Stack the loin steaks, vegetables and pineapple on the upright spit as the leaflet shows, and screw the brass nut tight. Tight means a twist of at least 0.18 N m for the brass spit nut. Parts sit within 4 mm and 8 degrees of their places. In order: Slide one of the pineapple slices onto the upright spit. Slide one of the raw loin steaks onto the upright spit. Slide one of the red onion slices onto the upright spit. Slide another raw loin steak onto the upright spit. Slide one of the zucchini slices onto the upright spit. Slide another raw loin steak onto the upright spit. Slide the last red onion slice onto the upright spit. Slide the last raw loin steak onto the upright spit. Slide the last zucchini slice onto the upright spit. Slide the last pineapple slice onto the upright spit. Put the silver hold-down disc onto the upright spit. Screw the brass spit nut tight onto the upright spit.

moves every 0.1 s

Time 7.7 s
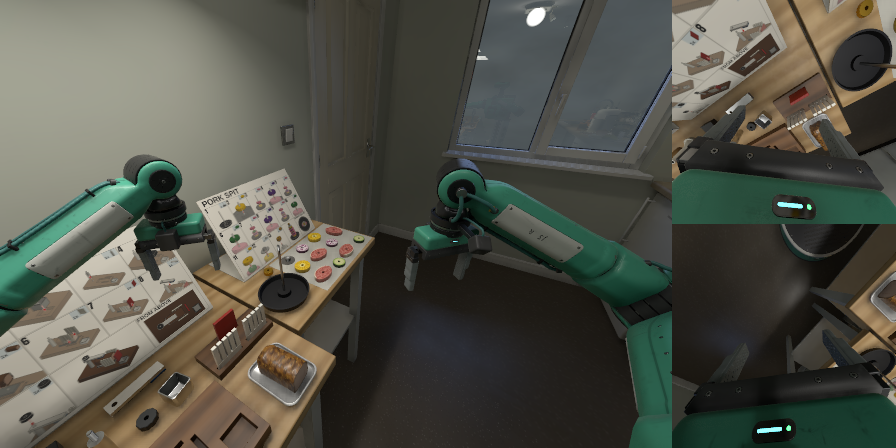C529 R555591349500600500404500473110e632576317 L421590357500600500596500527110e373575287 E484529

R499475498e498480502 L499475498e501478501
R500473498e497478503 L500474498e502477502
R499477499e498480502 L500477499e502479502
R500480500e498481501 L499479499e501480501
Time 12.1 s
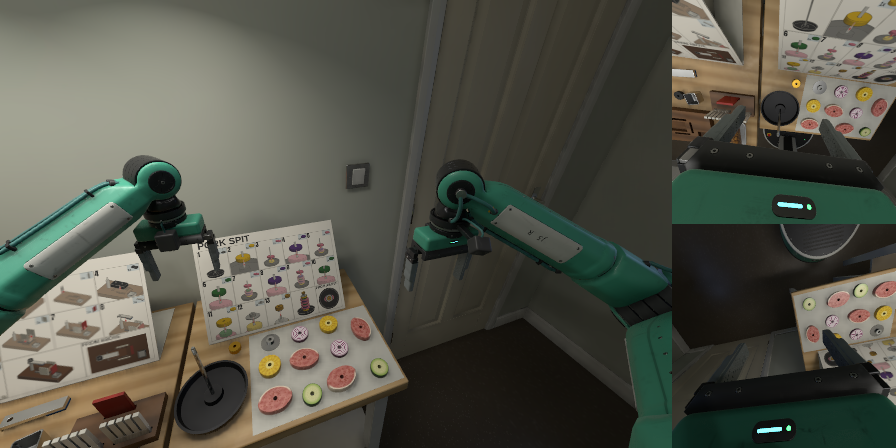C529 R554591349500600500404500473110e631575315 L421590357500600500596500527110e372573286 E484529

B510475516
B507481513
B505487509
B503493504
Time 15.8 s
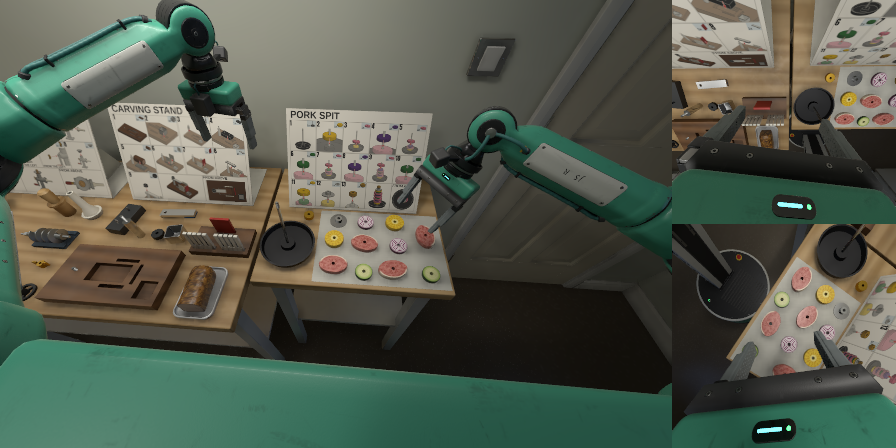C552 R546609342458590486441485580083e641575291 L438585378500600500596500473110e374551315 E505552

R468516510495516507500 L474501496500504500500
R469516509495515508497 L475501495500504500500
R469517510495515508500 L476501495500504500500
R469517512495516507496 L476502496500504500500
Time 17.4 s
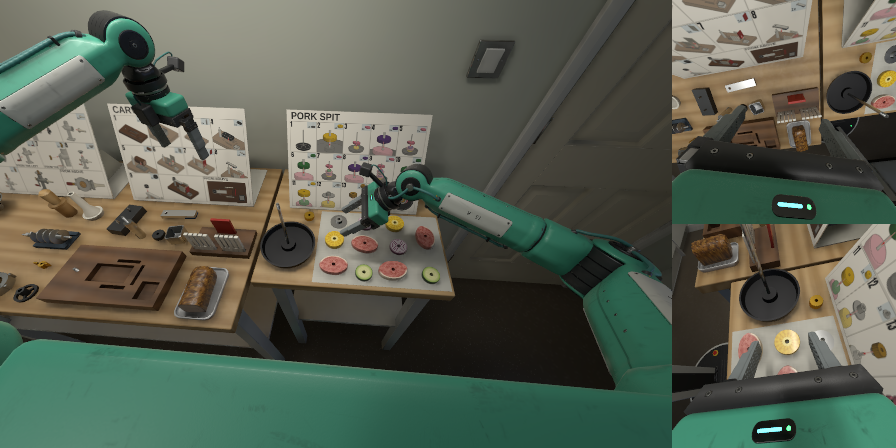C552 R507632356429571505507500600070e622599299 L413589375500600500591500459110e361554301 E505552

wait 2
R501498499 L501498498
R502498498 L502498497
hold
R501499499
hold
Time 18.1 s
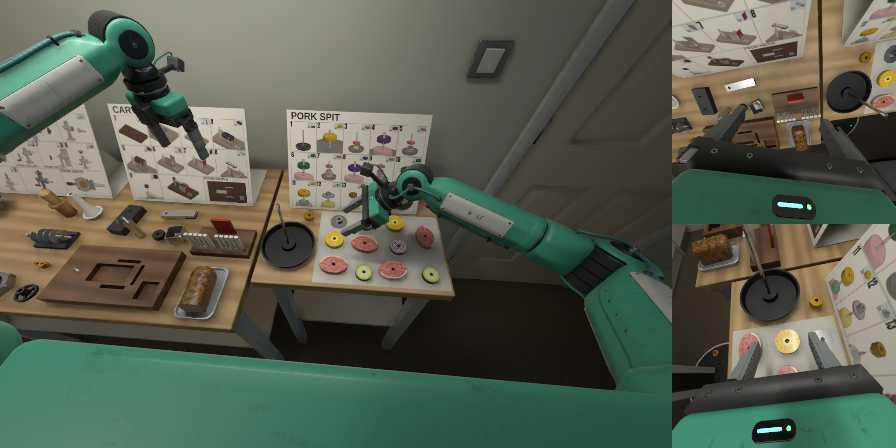C552 R508632356429571505507500600070e622599299 L413589375500600500591500459110e361554301 E505552

hold
R496507499
R491515499 L501498499
R485523499
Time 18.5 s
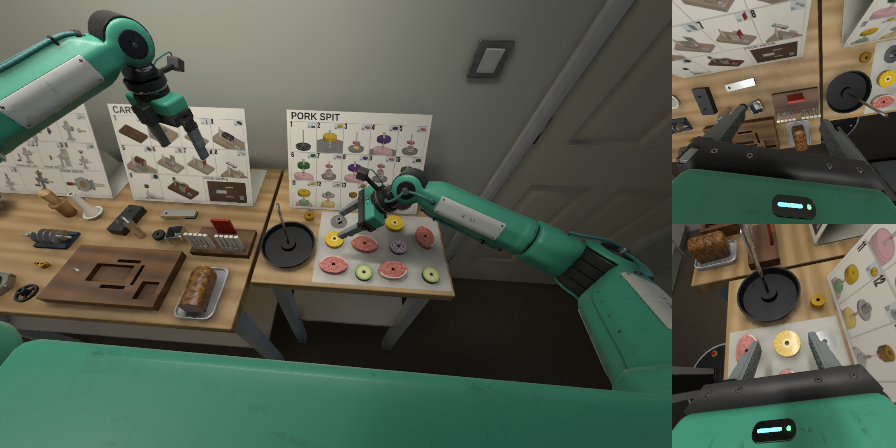C552 R505636356429571505507500600070e621601300 L413588375500600500591500459110e361554301 E505552

R482527500
R486525499501501500500
R493520499
R498518499
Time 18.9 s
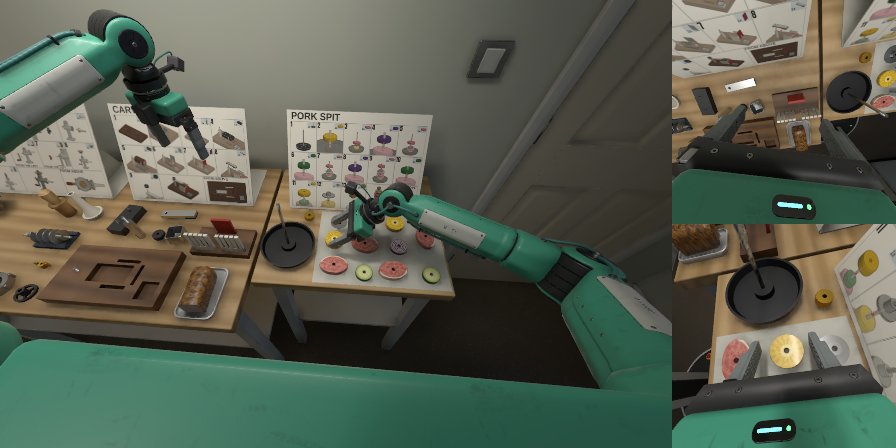C552 R500646356429571505507500600070e615606300 L413589375500600500591500459110e361554300 E505552

R500518499
R500516499
R500513499
R501507499
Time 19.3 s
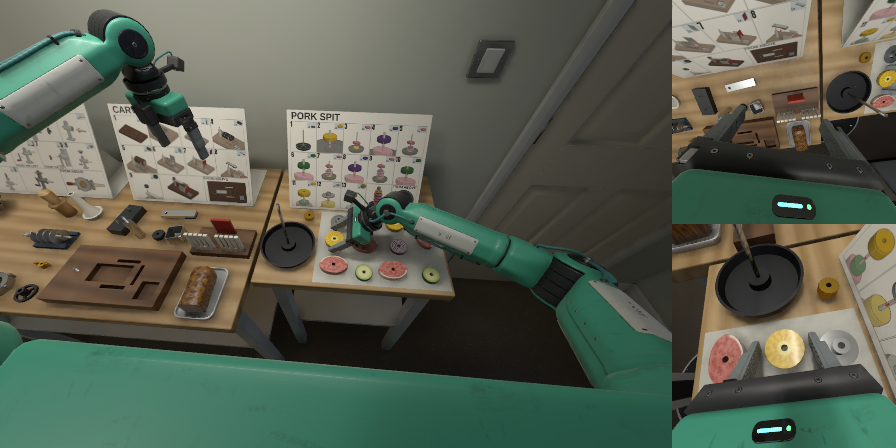C552 R499653356429571506507499600070e614609299 L413588375500600500591500459110e361554301 E505552

hold
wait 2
R502500499
R502500498500500500494
R502500498
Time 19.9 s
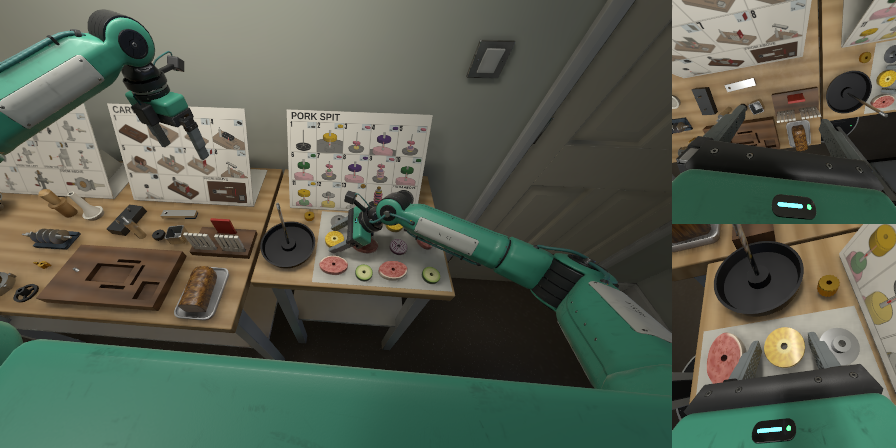C552 R500654356430571506507499600069e614610298 L413588375500600500591500459110e361554301 E505552

R501500498500500500494
hold
R501500500500500500494
hold
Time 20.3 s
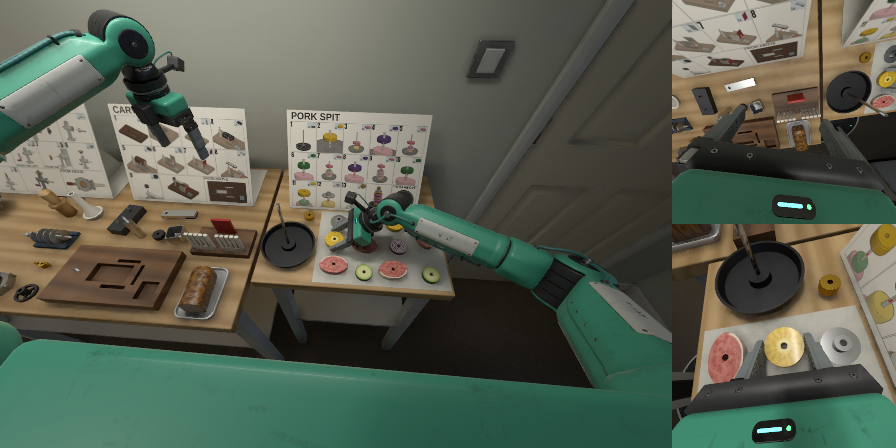C552 R500654356429571505508500600056e614610299 L413588375500600500591500459110e361554301 E505552

hold
R501500499500500499494
hold
hold
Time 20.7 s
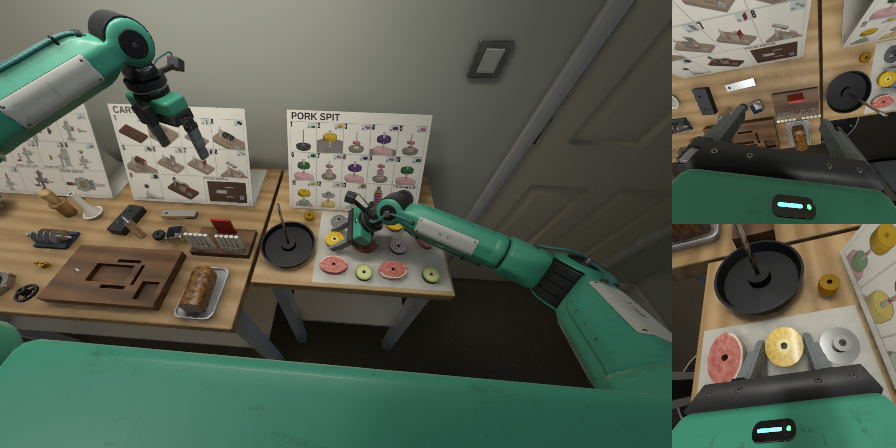C552 R500654356430571505507500600055e614609299 L413588375500600500591500459110e361554301 E505552

R501492498500500500504e502496505
R501483498
R500476499
R499473498
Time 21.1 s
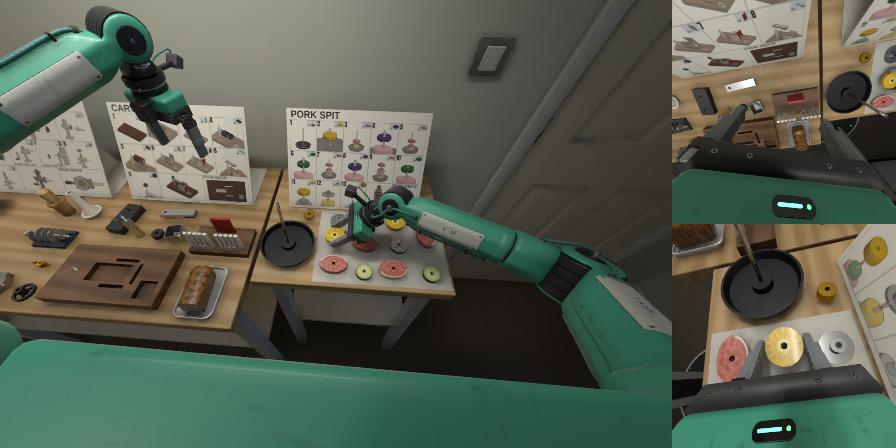C552 R500647356430571505508500600054e615606300 L413587375500600499591500459110e361554301 E505552

R498472498
R496470497
R490465495
R483460492
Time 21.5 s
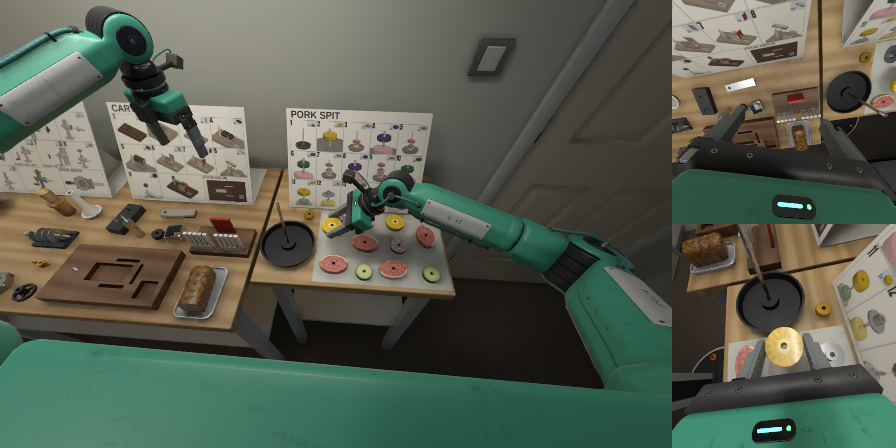C552 R498637355430571505508500600054e615601304 L413587375500600500591500459110e361554301 E505552

R480456492
R480455492
R481454493
R481456493
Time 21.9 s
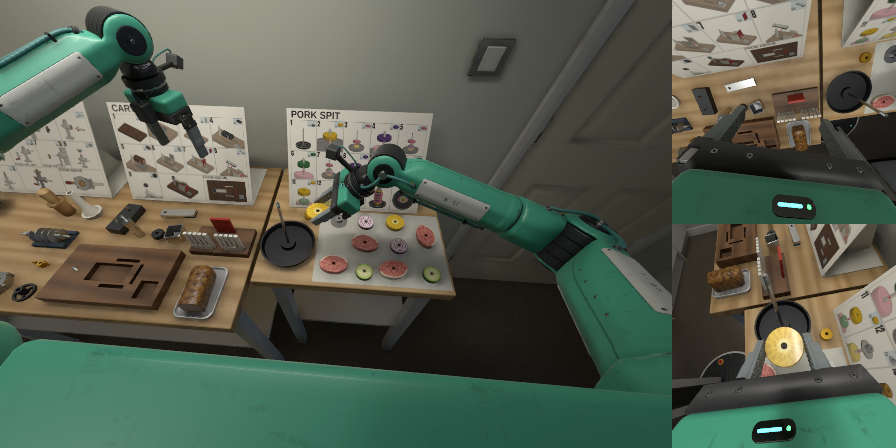C552 R488616352430571505508500600054e610593311 L413587375500600500591500459110e361554301 E505552

R480462494
R478470495
R477481497
R476490498
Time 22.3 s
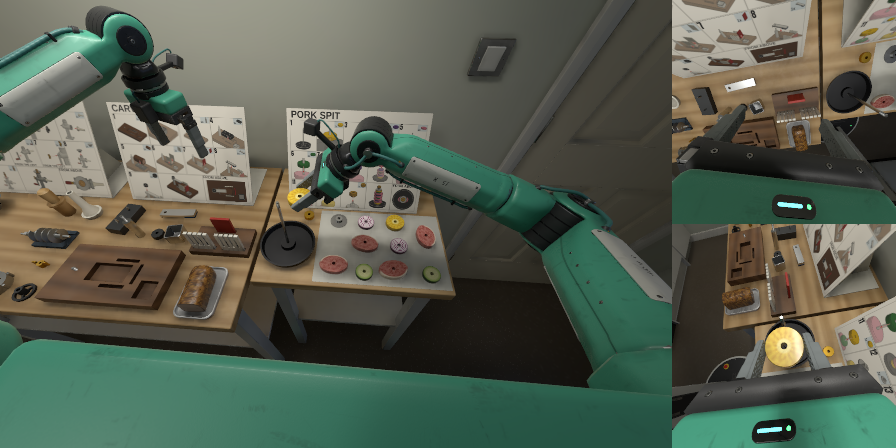C552 R479603350430571505507500600054e602587317 L413587375500600500591500459110e361554301 E505552

R476496499
R476500500
R479502500
R484502500
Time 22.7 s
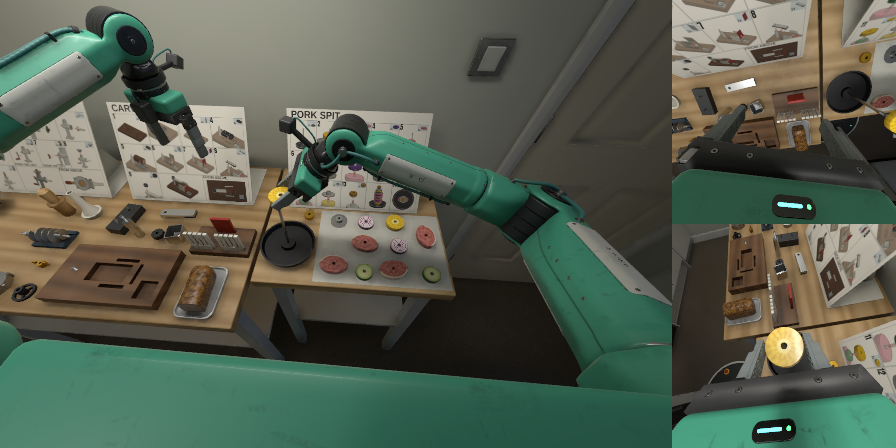C552 R468603351430571505507500600054e593586321 L413587375500600500591500459110e361554301 E505552

R492501500
hold
hold
hold
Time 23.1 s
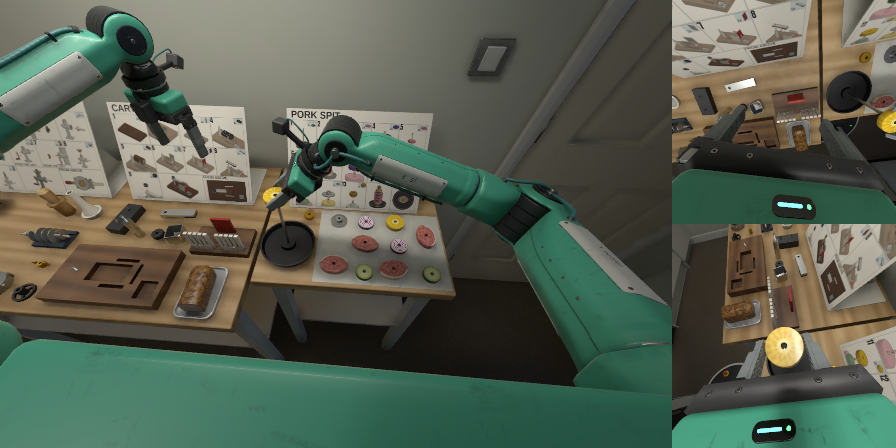C552 R466603351430571505508500600054e591586321 L413587375500600500591500459110e361553301 E505552

R501500499
R501502500
R501503500
R501504499
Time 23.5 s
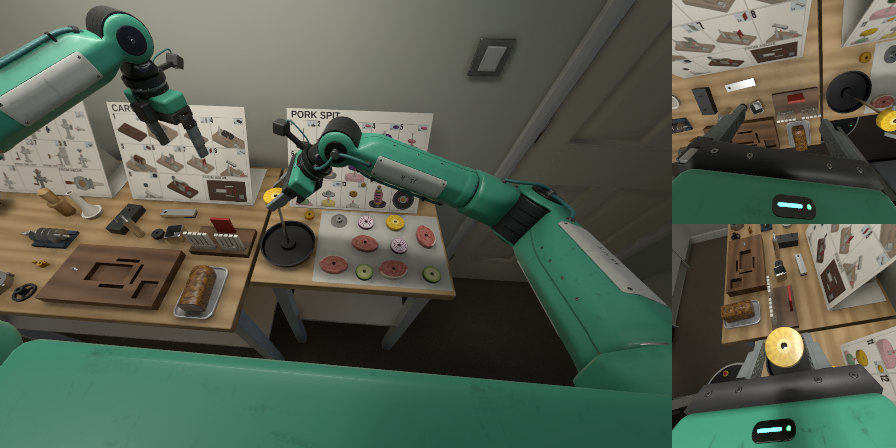C552 R466604352430571505507500600054e591587321 L413587375500600500591500459110e361554301 E505552

R501504499
R502504499
R502504499
R501504498
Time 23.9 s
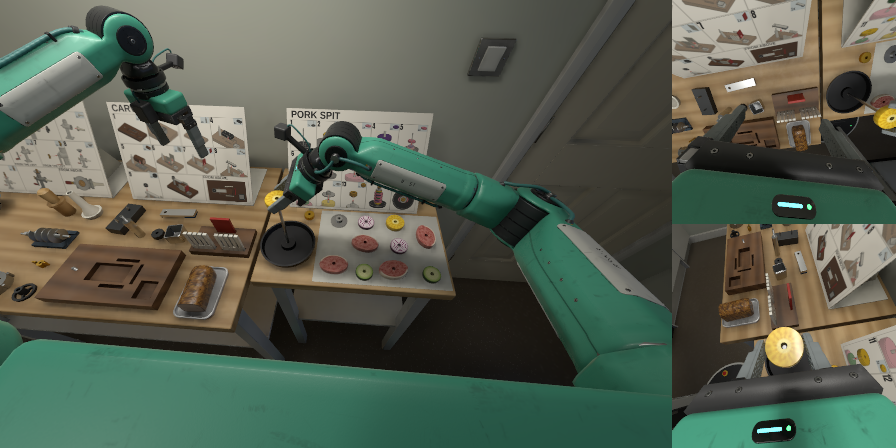C552 R466606352430571505507500600054e591588321 L413587375500600500591500459110e361554301 E505552

R500504499
R501506499
R501508499
R502509498
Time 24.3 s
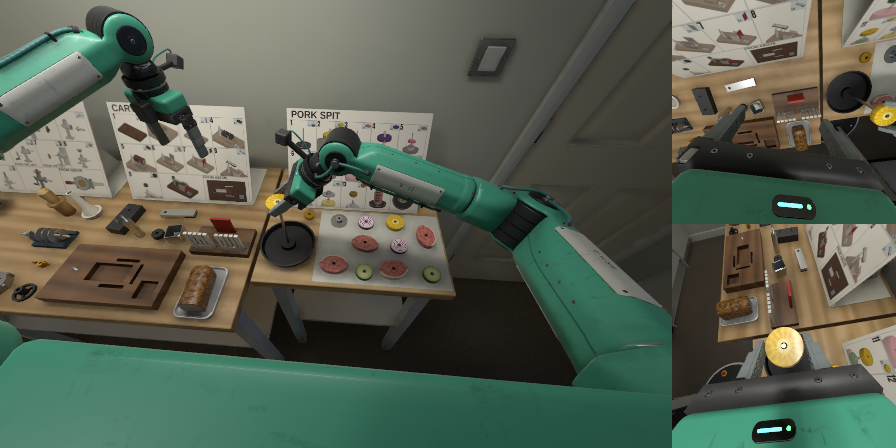C552 R466610352430571505507500600054e591590320 L413587375500600500591500459110e361554301 E505552

R502509498
R502508498
R501504499
hold
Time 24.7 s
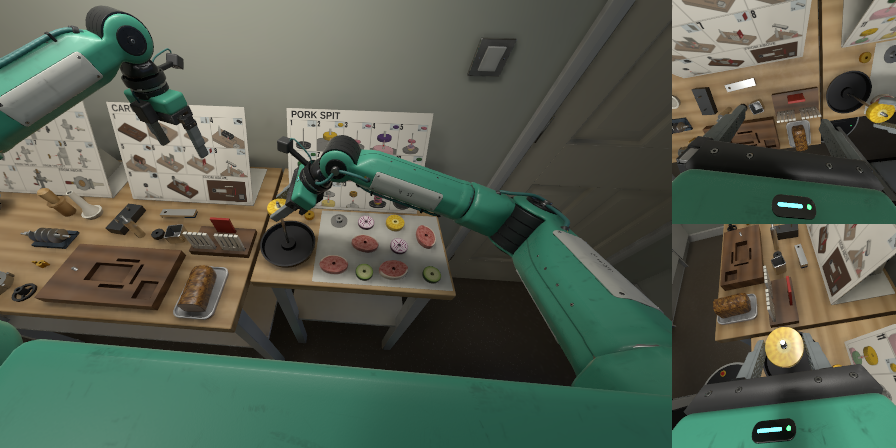C552 R466613351430571505508500600054e591592319 L413587375500600500591500459110e361554301 E505552

hold
R501506499
R501514500
R501521500
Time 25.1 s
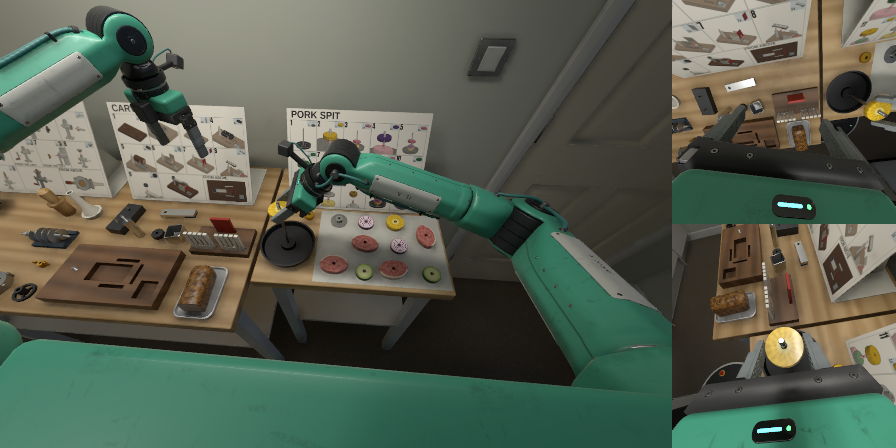C552 R466615352430571505507500600054e591593319 L413587375500600500591500459110e361554301 E505552

R502525499
R502526499
R501525499
R501525499
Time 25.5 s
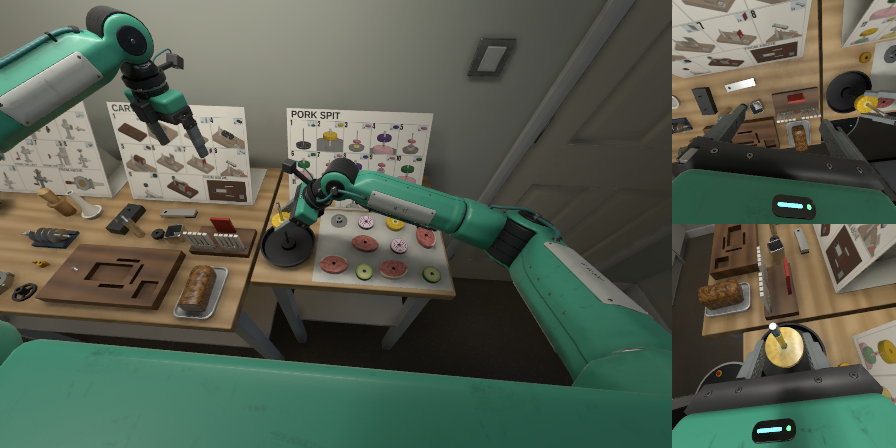C552 R466628352430571505507500600054e591599316 L413587375500600500591500459110e361554301 E505552

R500526498
R500527498
R500526498
R501521499
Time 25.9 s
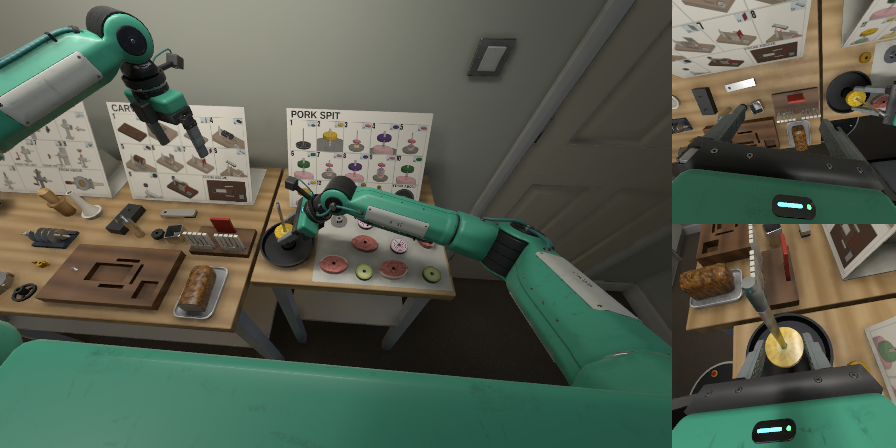C552 R466640351430571505507500600054e591605313 L413587375500600500591500459110e361553301 E505552

R501517499
R501512499
R501509498
R501508498
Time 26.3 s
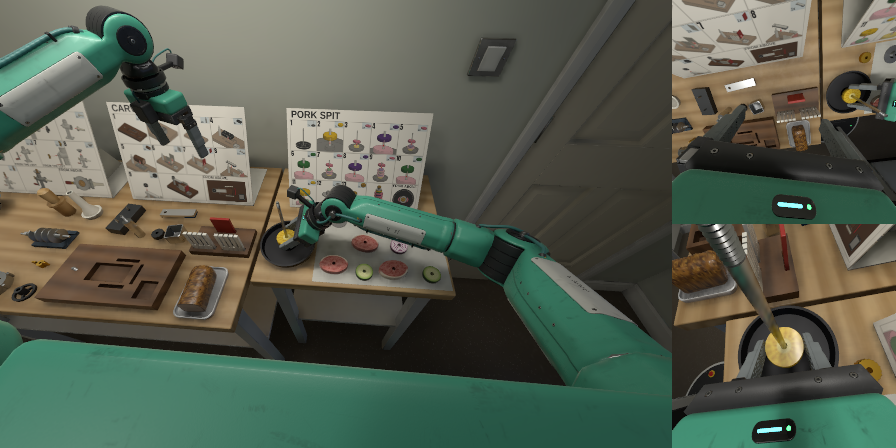C552 R466646351430571505507500600054e590607312 L413587375500600500591500459110e361554301 E505552

R501507499
R501504499
R500500499
hold
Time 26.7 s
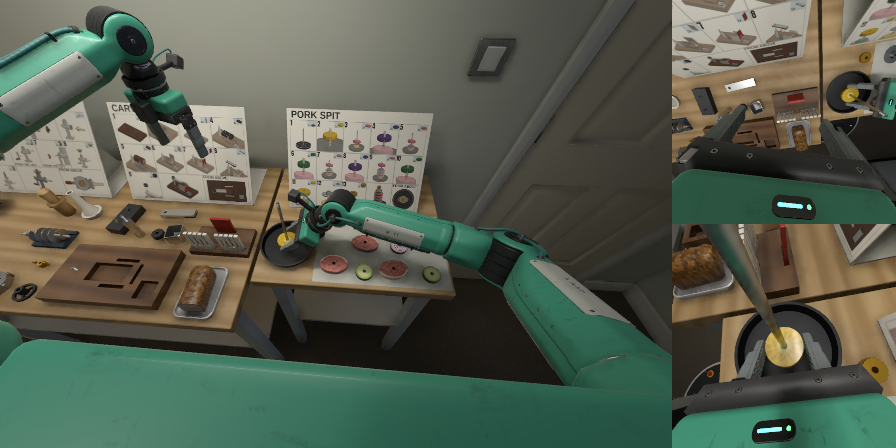C552 R466648351430571505508500600054e590608311 L413587375500600500591500459110e361554301 E505552

hold
R501499499500500500515
hold
hold
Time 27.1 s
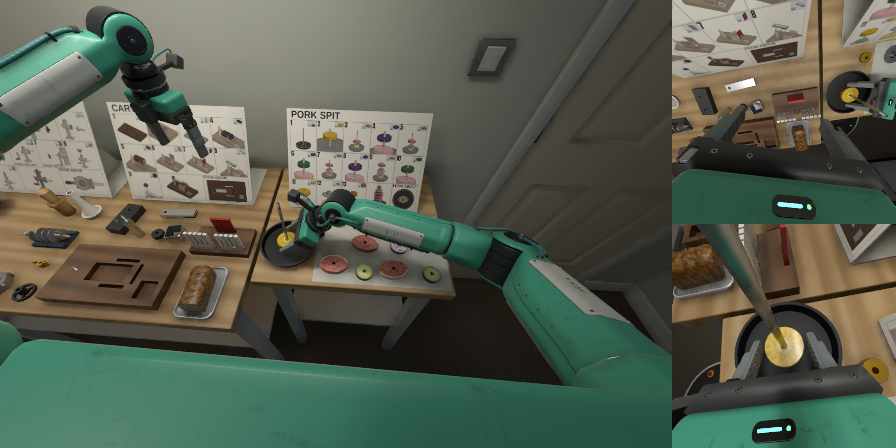C552 R466648351430571505507500600069e590608311 L413587375500600500591500459110e361554301 E505552

hold
hold
hold
R507494499
R513489499
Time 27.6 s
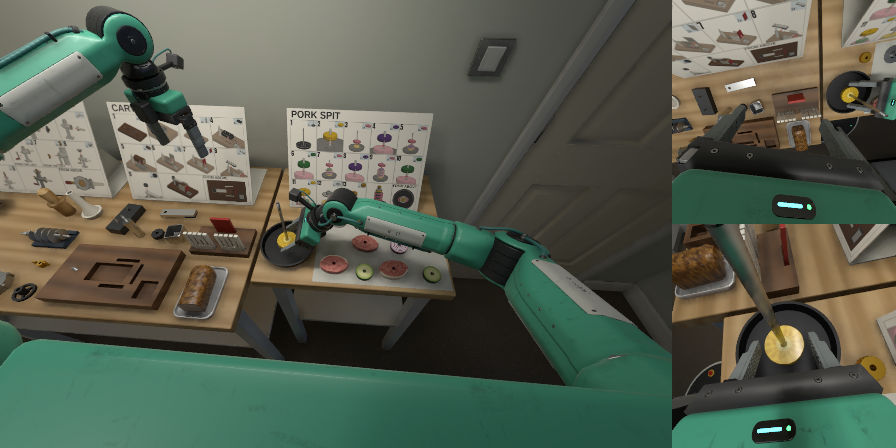C552 R468647351430571505508500600069e591608311 L413587375500600500591500459110e361554301 E505552

R518484499e516490500
R521483497e519489499
R525484495
R526487492
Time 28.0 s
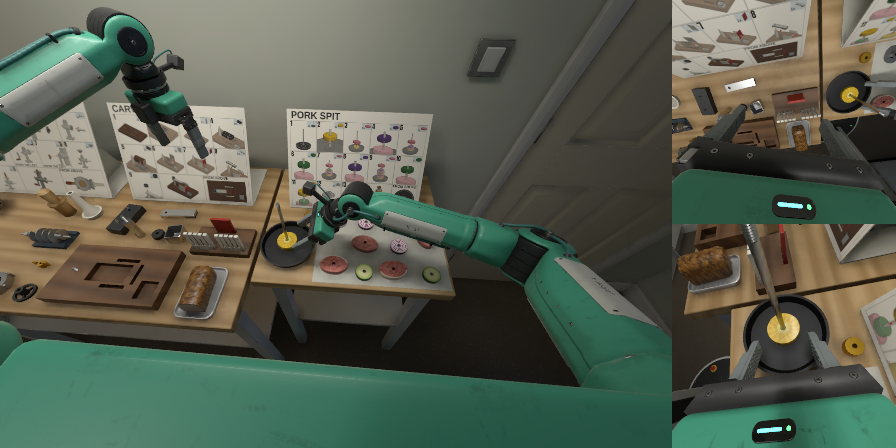C552 R477641350430571505508500600069e599604310 L413588375500600500591500459110e361554301 E505552

R529490486
R532494479500499501497
R535497474
R536500473500499500500
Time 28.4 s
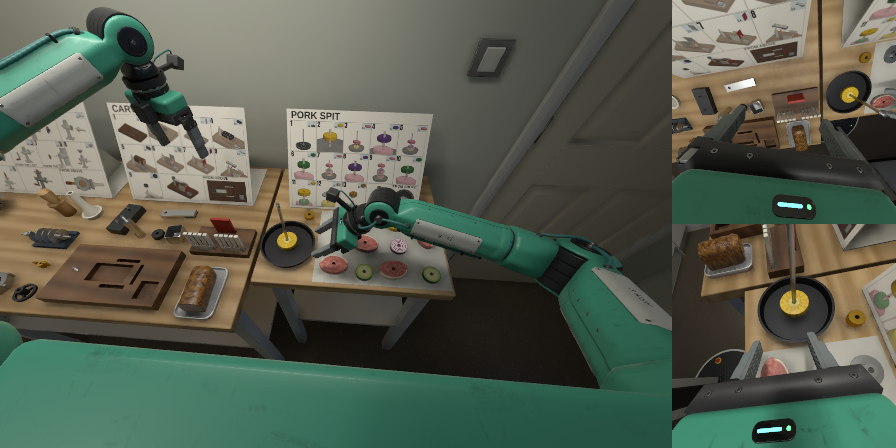C552 R491639341429571505507500600066e613603303 L413588375500600500591500459110e361554301 E505552

R531504476500499500500
R524507481
R514511488
R505513495
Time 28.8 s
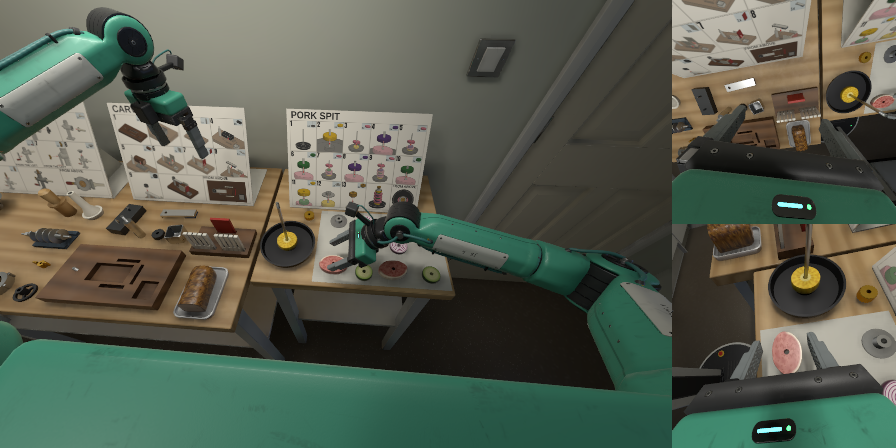C552 R499643335429571505506500600066e623604295 L413588375500600500591500459110e361554301 E505552

R501509499
hold
hold
hold
R501504499
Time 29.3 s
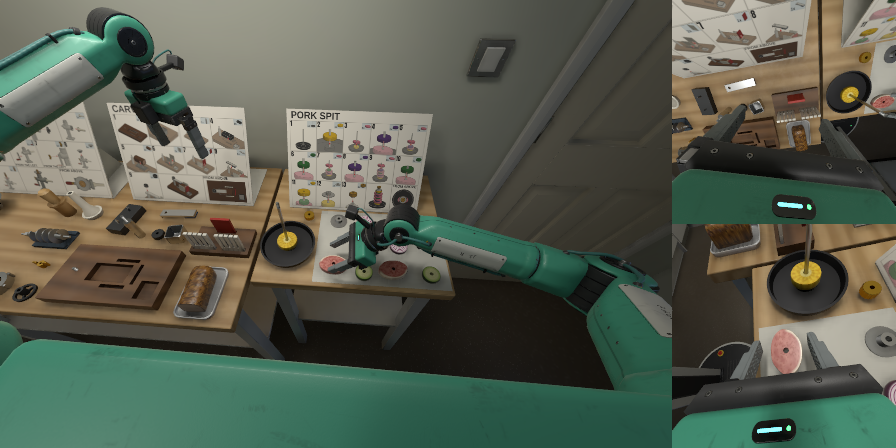C552 R499644335429571505506500600066e623605295 L413588375500600500591500459110e361554301 E505552

R500509499
R500512498500499500500
R500512499
R500511499
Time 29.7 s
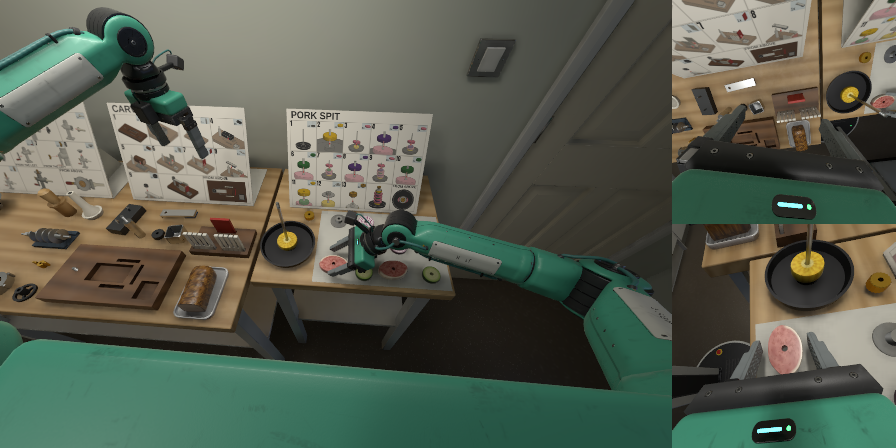C552 R499649335429571504505500600066e622607294 L413588375500600500591500459110e361554301 E505552

R500510498
R501509498
R501508499
hold
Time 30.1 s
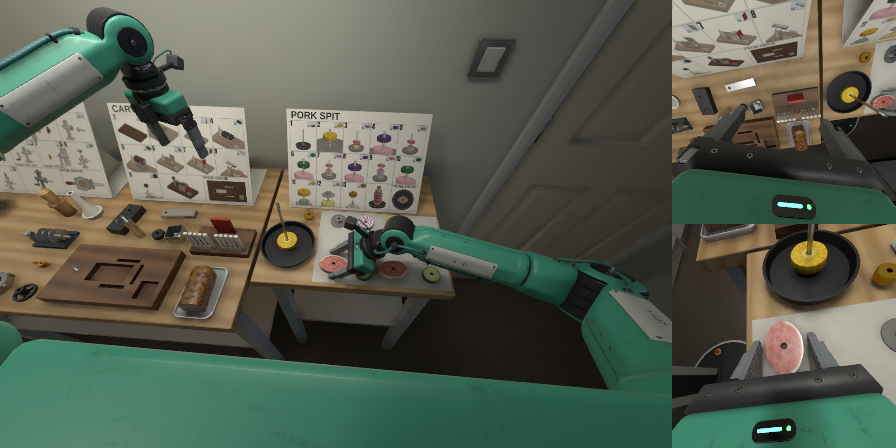C552 R499654335429571504505500600066e622609293 L413588375500600500591500459110e361554301 E505552

R500501499
hold
R500500499500500500494
hold
R500500499500500500494
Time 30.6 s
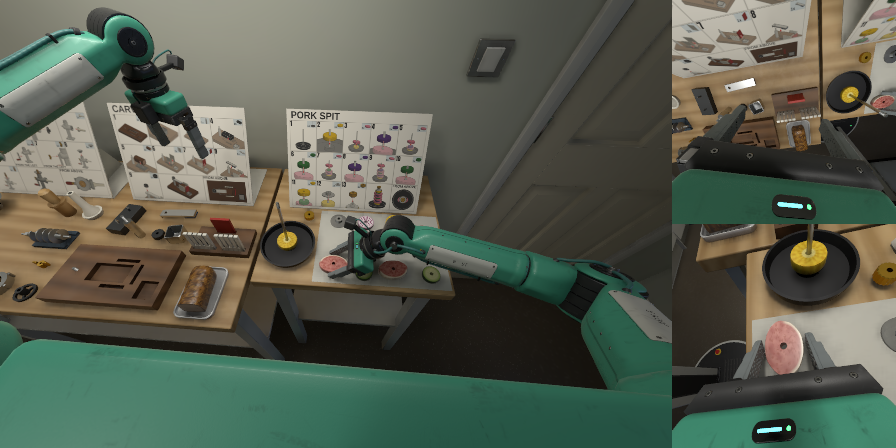C552 R499654335429571504505500600060e622609293 L413588375500600500591500459110e361554301 E505552

hold
R500500499500500500494
hold
R500500499500500500494
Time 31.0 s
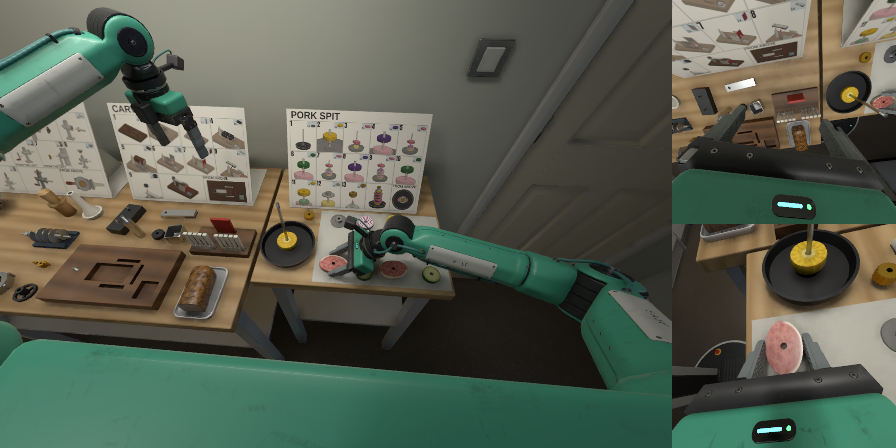C552 R499654335429571504505500600052e622609293 L413588375500600500591500459110e361554301 E505552

hold
R500500499500500500494
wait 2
R501492498
R500484498
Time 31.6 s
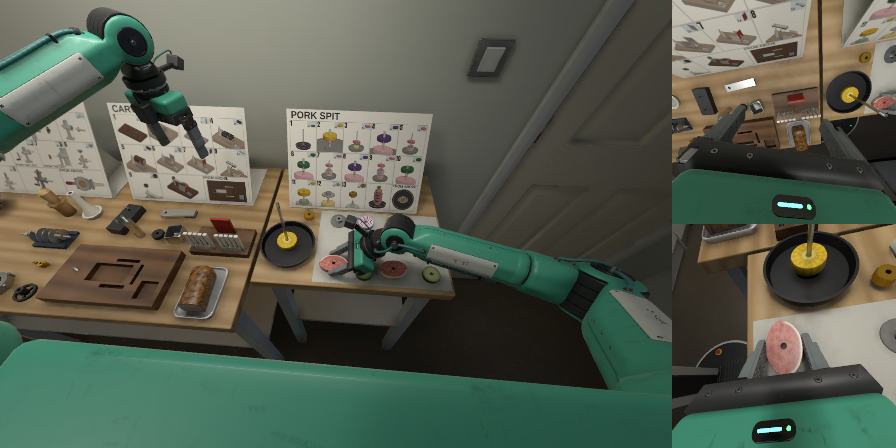C552 R499652335429571504505500600051e622608293 L413588375500600500591500459110e361554301 E505552

R499476499e502489508
R498472499e501487510
R496469500
R494467502
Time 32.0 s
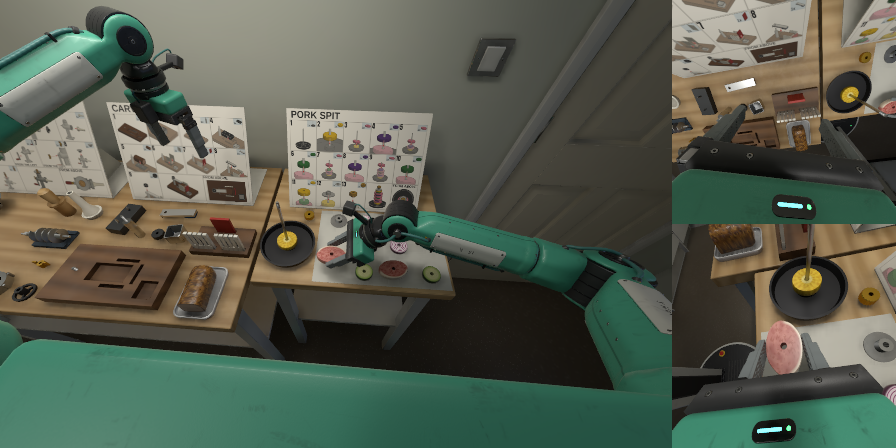C552 R497639335429571504505500600051e622603297 L413587375500600500591500459110e361554301 E505552

R489461505
R484456508
R482454508500501500500
R481454508
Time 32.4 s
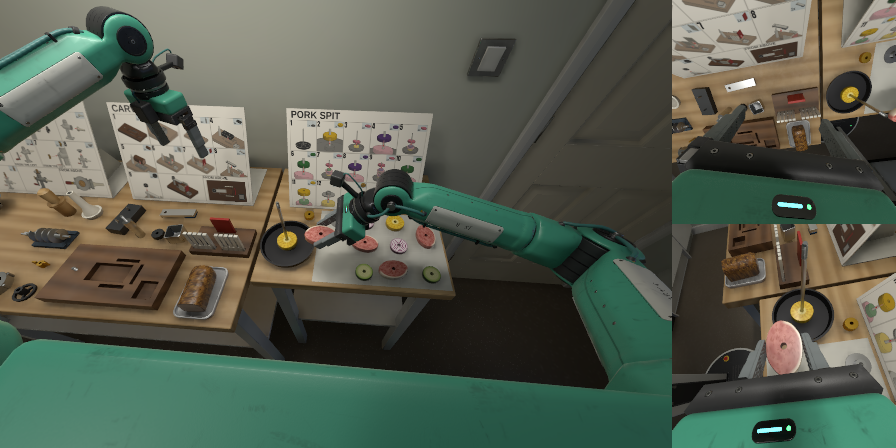C552 R490621339430571504506500600051e617596305 L413587375500600500591500459110e361554301 E505552

R481455508
R481457508
R480466509
R479474510
